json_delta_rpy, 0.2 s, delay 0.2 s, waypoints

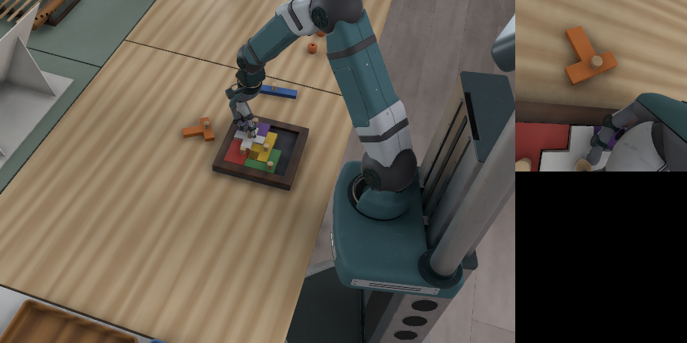R 382 -281 42, -36 42 -83, 55 -62 -55, 9, tips 21 16 126, 20 40 114, 5 40 64. Base. Camera 297 764 1151, 3 -63 -78, -99 -10 4

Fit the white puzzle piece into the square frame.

{"arm": {"position": {"x": 0.0, "y": 0.0, "z": -6.0}, "rotation": {"roll": -0.1, "pitch": 0.3, "yaw": 0.5}, "grip": 0.00, "thumb": {"thumb_x": 1.5, "thumb_y": 9.7, "thumb_z": -0.8}, "index": {"index_x": -2.4, "index_y": -5.3, "index_z": -4.1}, "middle": {"middle_x": 0.0, "middle_y": -0.2, "middle_z": 0.0}}, "base": {"forward": 0.1, "left": 0.0, "turn_left": 0.0}}
